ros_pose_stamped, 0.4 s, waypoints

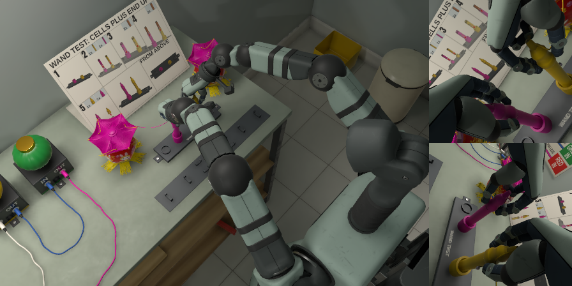R 647 -43 944, 0 1 -100, 55 83 0, 17, tips 11 23 104, 20 53 105, 5 52 105, -8 34 54. L 644 46 947, 0 1 -100, -99 14 0, 18, tips 13 -24 105, 20 -54 106, 5 -54 106, -8 -33 54. Base. Camera 53 430 2010, 37 -34 -87, -71 -70 -3
right_pose: {position: {x: 0.6470, y: -0.0431, z: 0.9437}, orientation: {x: -0.290, y: -0.957, z: -0.002, w: 0.003}}
right_gripper: {position: 0.0175}
right_thumb: {thumb_x: 0.0109, thumb_y: 0.0226, thumb_z: 0.1045}
right_index: {index_x: 0.0202, index_y: 0.0528, index_z: 0.1054}
right_middle: {middle_x: 0.0049, middle_y: 0.0524, middle_z: 0.1051}
right_ring: {ring_x: -0.0082, ring_y: 0.0338, ring_z: 0.0542}
left_pose: {position: {x: 0.6438, y: 0.0464, z: 0.9467}, orientation: {x: -0.654, y: 0.756, z: 0.001, w: 0.004}}
left_gripper: {position: 0.0183}
left_thumb: {thumb_x: 0.0128, thumb_y: -0.0235, thumb_z: 0.1049}
left_index: {index_x: 0.0203, index_y: -0.0544, index_z: 0.1056}
left_middle: {middle_x: 0.0055, middle_y: -0.0543, middle_z: 0.1056}
left_ring: {ring_x: -0.0083, ring_y: -0.0334, ring_z: 0.0540}
base: {forward: 0.0000, left: 0.0000, turn_left: 0.000}

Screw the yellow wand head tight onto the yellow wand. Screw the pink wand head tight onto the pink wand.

right_pose: {position: {x: 0.6469, y: -0.0425, z: 0.9444}, orientation: {x: -0.558, y: -0.830, z: 0.002, w: 0.002}}
right_gripper: {position: 0.0025}
right_thumb: {thumb_x: 0.0128, thumb_y: 0.0301, thumb_z: 0.1029}
right_index: {index_x: 0.0196, index_y: 0.0487, index_z: 0.1042}
right_middle: {middle_x: 0.0049, middle_y: 0.0505, middle_z: 0.1043}
right_ring: {ring_x: -0.0082, ring_y: 0.0338, ring_z: 0.0508}
left_pose: {position: {x: 0.6446, y: 0.0464, z: 0.9472}, orientation: {x: -0.400, y: 0.916, z: 0.002, w: -0.002}}
left_gripper: {position: 0.0036}
left_thumb: {thumb_x: 0.0129, thumb_y: -0.0297, thumb_z: 0.1037}
left_index: {index_x: 0.0196, index_y: -0.0530, index_z: 0.1054}
left_middle: {middle_x: 0.0054, middle_y: -0.0516, middle_z: 0.1048}
left_ring: {ring_x: -0.0083, ring_y: -0.0343, ring_z: 0.0514}
base: {forward: 0.0001, left: 0.0000, turn_left: 0.000}
